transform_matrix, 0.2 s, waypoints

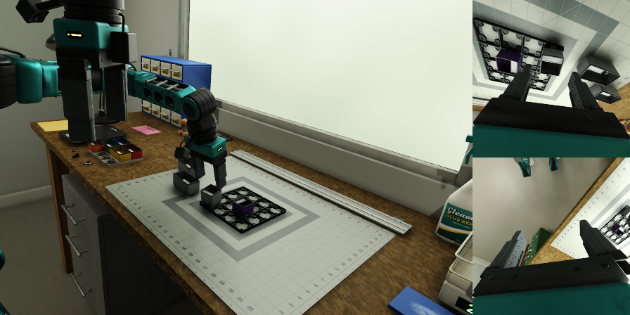R 342 57 315, 0 0 -100, 0 100 0, 94. L 458 397 86, 14 24 -96, -81 59 3, 64. Camera 533 -351 436, -2 93 -36, 100 5 8
right matrix: -1.000 -0.001 0.000 0.342 -0.001 1.000 0.001 0.057 0.000 0.001 -1.000 0.315; gripper: 0.094
left matrix: -0.573 -0.808 0.141 0.458 -0.771 0.589 0.242 0.397 -0.279 0.030 -0.960 0.086; gripper: 0.064

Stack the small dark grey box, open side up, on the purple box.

right matrix: -1.000 -0.001 0.000 0.342 -0.001 1.000 0.000 0.057 0.000 0.000 -1.000 0.315
left matrix: -0.565 -0.808 0.167 0.459 -0.764 0.588 0.265 0.398 -0.312 0.022 -0.950 0.066
